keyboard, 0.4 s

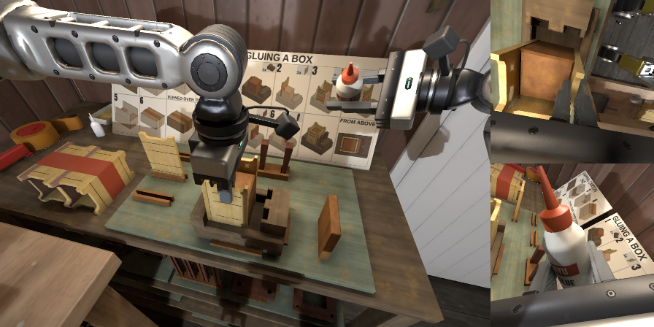R 171 164 379, -78 27 56, 25 -68 68, 39. L -30 277 234, 0 100 0, -24 0 -97, 7. Base. Head 14 42. Camera 429, 0 67 74, 100 0 0

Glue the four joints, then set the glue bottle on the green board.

R> x2 L> a2 w1 x7
